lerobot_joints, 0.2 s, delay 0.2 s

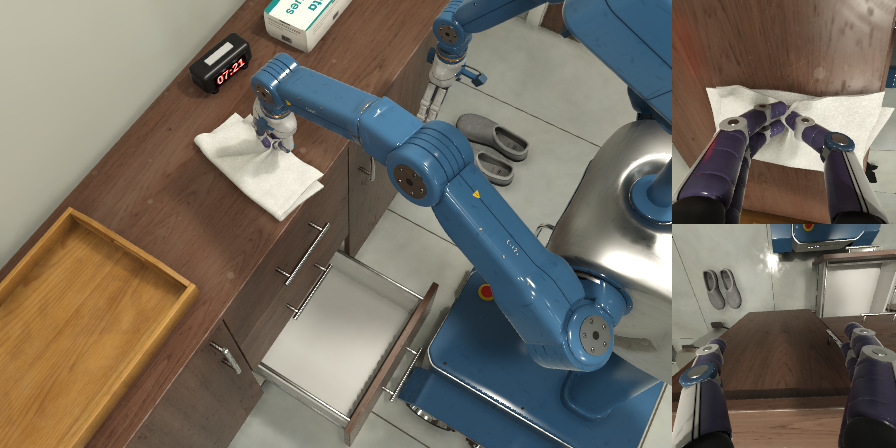R joints 149 -4 111 5 -37 -91, 502 -210 801, 0 -1 -100, 1 100 -1, 126, tips 0 -75 146, 12 74 147, -12 74 147. L joints 122 -13 49 7 -60 -3, 728 93 853, 20 -4 -98, -96 20 -21, 0, tips 0 10 147, 12 -5 147, -12 -6 148. Torso joints 556. Camera 213 629 1955, 25 -36 -90, -85 -53 -2
{"right_j1.pos": 148.6, "right_j2.pos": -3.9, "right_j3.pos": 110.8, "right_j4.pos": 4.9, "right_j5.pos": -36.8, "right_j6.pos": -91.3, "right_grip.pos": 100, "right_thumb_x.pos": 0.0, "right_thumb_y.pos": -74.9, "right_thumb_z.pos": 145.6, "right_index_x.pos": 11.5, "right_index_y.pos": 73.7, "right_index_z.pos": 146.7, "right_middle_x.pos": -11.5, "right_middle_y.pos": 73.7, "right_middle_z.pos": 146.7, "left_j1.pos": 122.1, "left_j2.pos": -12.8, "left_j3.pos": 48.7, "left_j4.pos": 7.5, "left_j5.pos": -60.0, "left_j6.pos": -3.3, "left_grip.pos": 0, "left_thumb_x.pos": 0.0, "left_thumb_y.pos": 9.7, "left_thumb_z.pos": 146.6, "left_index_x.pos": 11.5, "left_index_y.pos": -4.9, "left_index_z.pos": 147.4, "left_middle_x.pos": -11.5, "left_middle_y.pos": -5.7, "left_middle_z.pos": 147.6, "t1.pos": 556.0}

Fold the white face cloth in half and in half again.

{"right_j1.pos": 148.6, "right_j2.pos": -3.9, "right_j3.pos": 110.7, "right_j4.pos": 4.9, "right_j5.pos": -36.9, "right_j6.pos": -91.3, "right_grip.pos": 100, "right_thumb_x.pos": 0.0, "right_thumb_y.pos": -74.9, "right_thumb_z.pos": 145.6, "right_index_x.pos": 11.5, "right_index_y.pos": 73.6, "right_index_z.pos": 146.8, "right_middle_x.pos": -11.5, "right_middle_y.pos": 73.6, "right_middle_z.pos": 146.8, "left_j1.pos": 121.8, "left_j2.pos": -12.6, "left_j3.pos": 49.5, "left_j4.pos": 7.5, "left_j5.pos": -58.8, "left_j6.pos": -3.5, "left_grip.pos": 0, "left_thumb_x.pos": 0.0, "left_thumb_y.pos": -4.8, "left_thumb_z.pos": 140.0, "left_index_x.pos": 11.5, "left_index_y.pos": 4.9, "left_index_z.pos": 142.7, "left_middle_x.pos": -11.5, "left_middle_y.pos": 5.5, "left_middle_z.pos": 142.3, "t1.pos": 556.0}
